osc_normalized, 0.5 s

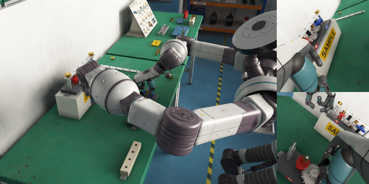R 660 120 105, 9 4 -100, 97 24 10, 6, tips 24 37 133, 27 72 135, 9 56 78. L 848 298 154, 5 -4 -100, -70 71 -7, 16, tips 24 -33 133, 26 -84 135, 9 -54 93. Base. Camera 266 1194 877, 30 -78 -55, -93 -36 0

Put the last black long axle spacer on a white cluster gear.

[0.000, 0.001, -0.057, 0.000, 0.000, 0.000, 1.00, 0.000, 0.000, 0.000, 0.000, 0.000, 0.000, 0.000, 0.000, 0.000, 0.000, 0.000, 0.000, 0.000, 0.000, 0.000, 0.73, 0.000, 0.000, 0.000, 0.000, 0.000, 0.000, 0.000, 0.000, 0.000, 0.000, 0.000, 0.000]
